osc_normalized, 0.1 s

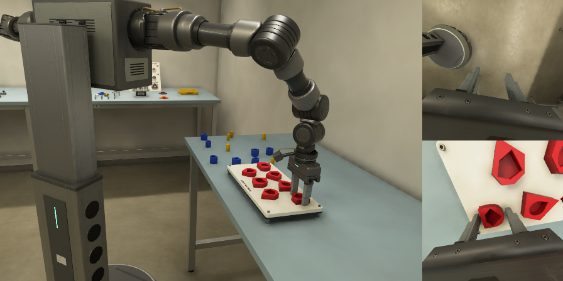R 134 -728 900, 0 0 -100, 76 66 0, 56. L 344 479 1005, 0 0 -100, 84 54 0, 56. Base. Camera -783 -839 1357, 86 40 -31, 43 -90 4

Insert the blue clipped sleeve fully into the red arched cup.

[0.000, -0.001, 0.005, 0.000, 0.000, 0.000, -0.11, 0.000, 0.000, 0.000, 0.000, 0.000, 0.000, -0.01, 0.000, 0.000, 0.000]
